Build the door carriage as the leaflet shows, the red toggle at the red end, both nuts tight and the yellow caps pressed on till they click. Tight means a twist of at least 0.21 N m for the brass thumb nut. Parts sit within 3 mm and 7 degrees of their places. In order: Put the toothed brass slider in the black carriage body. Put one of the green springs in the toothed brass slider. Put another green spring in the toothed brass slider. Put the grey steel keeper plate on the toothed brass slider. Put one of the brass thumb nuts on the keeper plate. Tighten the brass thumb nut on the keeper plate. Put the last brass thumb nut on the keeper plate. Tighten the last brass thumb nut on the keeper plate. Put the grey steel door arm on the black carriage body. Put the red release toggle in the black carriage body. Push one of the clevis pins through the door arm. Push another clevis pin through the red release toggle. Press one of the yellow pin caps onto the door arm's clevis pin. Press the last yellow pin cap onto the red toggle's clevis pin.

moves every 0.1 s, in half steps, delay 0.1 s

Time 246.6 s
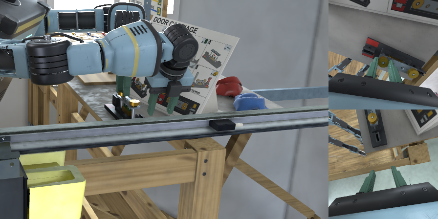C518 R506608594484593534591500541045e443567547 L477616656499600499556500417028e464571731

L501500498500518500500
L503500499500520500500
L503500499500520500500
L503500499500518500500
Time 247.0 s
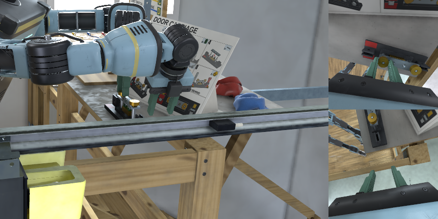C518 R506608594484593534591500541045e443567547 L477616656499600499543500410028e464572731

L501500498500518500500
L503500499500518500500
L503500499500518500500
L503500499500518500500
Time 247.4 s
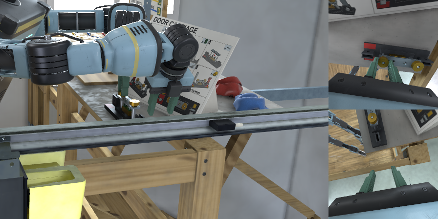C518 R506608594484593534591500541045e443567547 L477616656499600499532500405028e464572731

L503500499500520500500
L503500499500520500500
L503500499501518498500e499494502
L503500499501518498500
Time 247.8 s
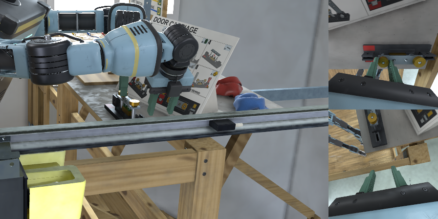C518 R506608594484593534591500541045e443567547 L477616656499600500516500401028e464572731

L503500499500518500500
L503500499498518499500
L503500499498518499500
L503500499500518500500
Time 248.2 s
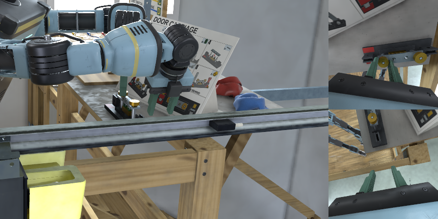C518 R506608594484593534591500541045e443567547 L477616656499600500503500400028e464572731

L501500498500520500500
L501500498498520499500
L501500498498518499500
L501500498498518499500
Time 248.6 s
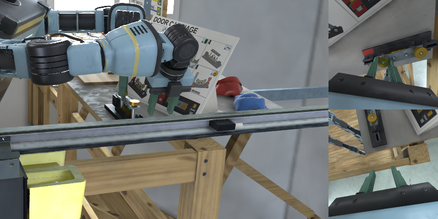C518 R506608594484593534591500541045e443567547 L477616656499600500490500400028e464573731

L501500498498520499500
L501500498498520499500
L501500498500518500500
L501500498500514500500
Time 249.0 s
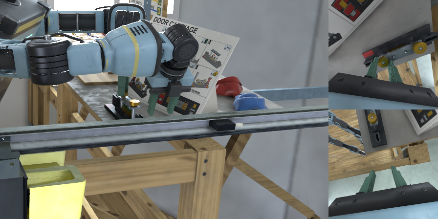C518 R506608594484593534591500541045e443567547 L477616656499600500477500403028e464573731

L501500498498510499500
L501500498498506499500
L501500498500506500500
L500500500500498500500
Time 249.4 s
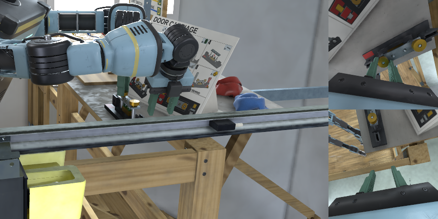C518 R506608594484593534591500541045e443567547 L477616656499600500471500404028e464574731

hold
hold
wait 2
L500500500500502500500
L500500500500504500500
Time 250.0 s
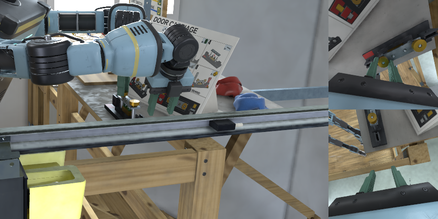C518 R506608594484593534591500541045e443567547 L477616656499600500471500404028e464574731

L500500500500504500500
hold
L500500500500502500500
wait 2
L500500500500506500500
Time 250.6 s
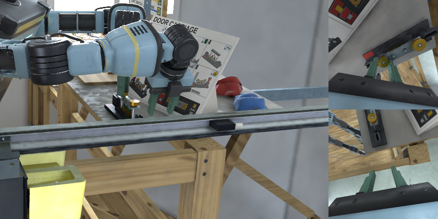C518 R506608594484593534591500541045e443567547 L477616656499600500470500405028e464574731

L500500500500512500500
hold
hold
hold
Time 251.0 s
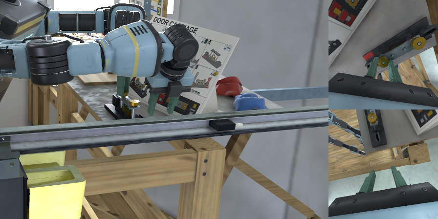C518 R506608594484593534591500541045e443567547 L477616656499600500465500406028e464574731

L500500500500506500500
L500500500500508500500
hold
hold
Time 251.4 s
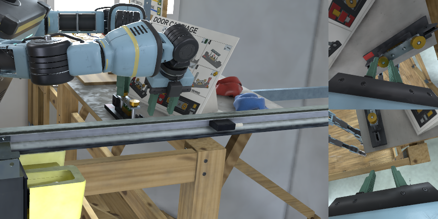C518 R506608594484593534591500541045e443567547 L477616656499600500463500407028e464574731

hold
L500500500500506500500
L500500500500510500500
hold
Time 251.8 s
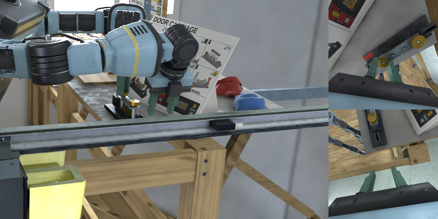C518 R506608594484593534591500541045e443567547 L477616656499600500461500408028e464574731

hold
hold
L500500500500506500500
L500500500500508500500
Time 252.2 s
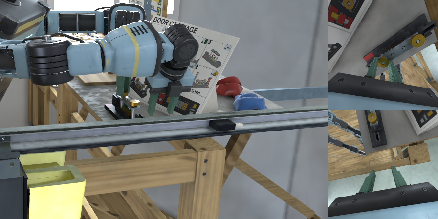C518 R506608594484593534591500541045e443567547 L477616656499600500459500409028e464574731

hold
hold
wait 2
L500500500500504500500
hold
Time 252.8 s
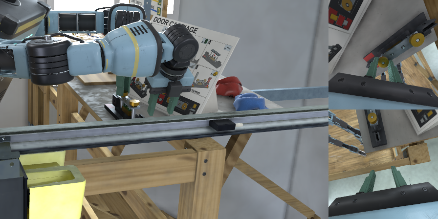C518 R506608594484593534591500541045e443567547 L477616656499600500456500410028e464574731

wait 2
L500500500500504500500
hold
L499500502500504500500
hold
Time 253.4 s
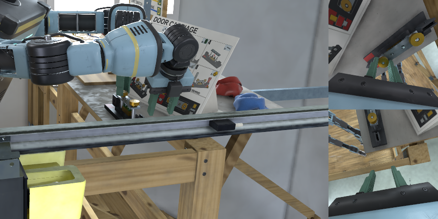C518 R506608594484593534591500541045e443567547 L477616656499600500455500411028e464574730

hold
hold
L500500500500502500515
L500500500500502500512
hold
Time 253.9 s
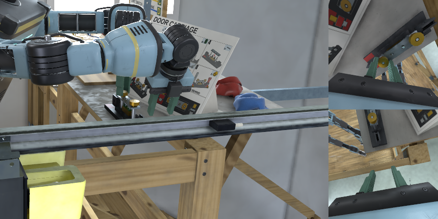C518 R506608594484593534591500541045e443567547 L477616656499600500454500411040e464574731

hold
hold
hold
L499484502500494500500
L496468505500486500500
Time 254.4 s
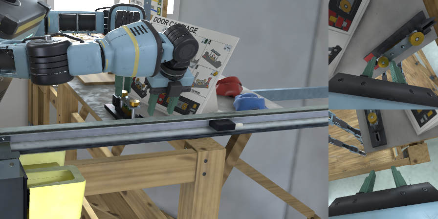C518 R506608594484593534591500541045e443567547 L477616656499600500454500411040e464574731

L493460514500476500500
L490462528500470500500e491460526
L485474543500466500500e484454545
L481486553500462500500e482474557
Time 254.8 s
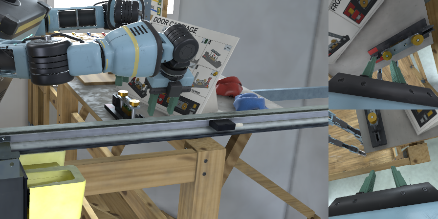C518 R506608594484593534591500541045e443567547 L476608660499600500471500404040e463569733

L479496559500462500500e481494559
L480498557500462500500e480500557
L480494557500462500500e477494553
L480498557501462503496e475494553
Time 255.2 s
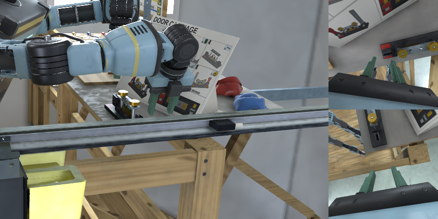C518 R506608594484593535591500541045e443567547 L471606672500600499500499400040e459565746

L481496559500462500500e471498558
L481496559500464500500e470502555
L481496561499464502500e466500556
L483494562499462504500
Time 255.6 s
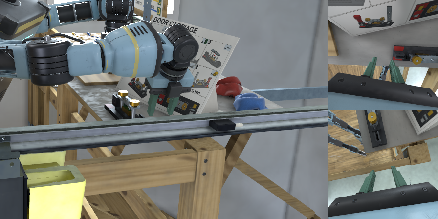C518 R506608594484593534591500541045e443567547 L467606685500600499528499404036e453565758

L481498565498462506500
L480498569498464506500
L481496572496464505500
L481494572496464505500
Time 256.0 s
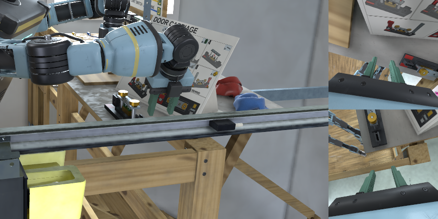C518 R506608594484593534591500541045e443567547 L463605699497600497553499415036e443566771

L481494572496464505500
L483492572495462507500
L483494572495462507500
L483494572496464505500
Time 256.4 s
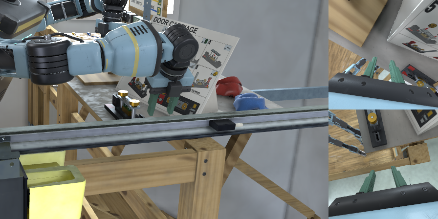C518 R506608594484593534591500541045e443567547 L458603717495599491577498436036e425569787

L483494572496464505500
L484496575496464505500
L485496584494466504500
L487494591495468502500
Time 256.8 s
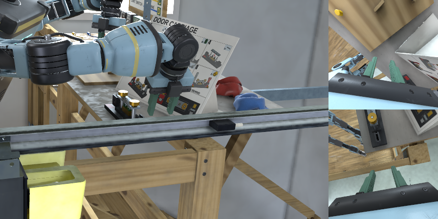C518 R506608594484593535591500541045e443567547 L455602734494599485591499459036e408572795

L490494596495470502500
L490496600493472502500
L490498602493472502500
L490498600494470500500e433516508
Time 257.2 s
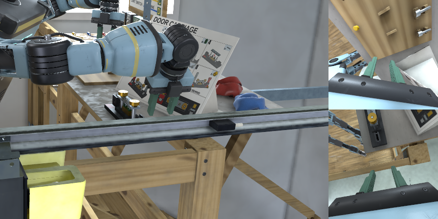C518 R506608594484593534591500541045e443567547 L452601755497598479598499480036e390575798

L490500600496470501500e443518505
L488500602495470502500e451516502
L488498602493472502500e458510500
L490498602494472500500e466508499
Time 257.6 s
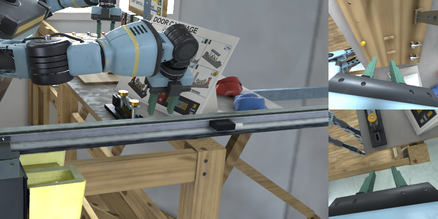C518 R506608594484593534591500541045e443567547 L450601774501597475600499500036e381578799

L498496601494470500500e485502499
L510496597494470500500e502498501
L529496593496472501500e525494500
L546496586496474499500
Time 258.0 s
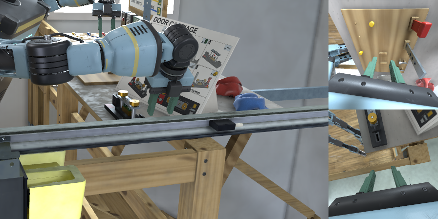C518 R506608594484593534591500541045e443567547 L450600795507595470598500521036e377579799

L558496576496476499500
L563498562496478499500
L561510526498482499500
L554520485501488498500
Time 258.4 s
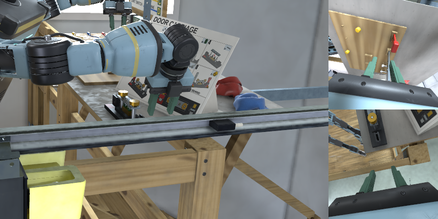C518 R506608594484593534591500541045e443567547 L463600810513594468592501539036e391576798

L544530458
L532536452
L521534459
L512526470
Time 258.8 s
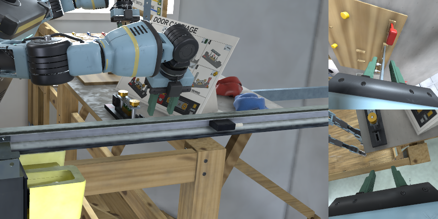C518 R506608594484593534591500541045e443567547 L471607802514594469591500541036e392576798

L506514483
hold
hold
hold
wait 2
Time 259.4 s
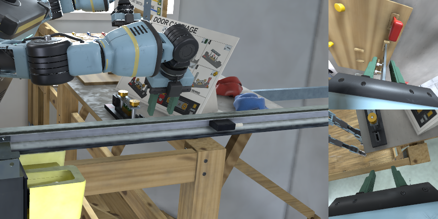C518 R506608594484593534591500541045e443567547 L471609800514594469591500541036e391576798

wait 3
L502498501
L504498499500500500464
hold
L502500501
hold
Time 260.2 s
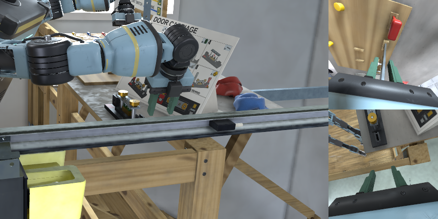C518 R506608594484593534591500541045e443567547 L472609799514594469591500541020e392576798

hold
hold
hold
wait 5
L500482500
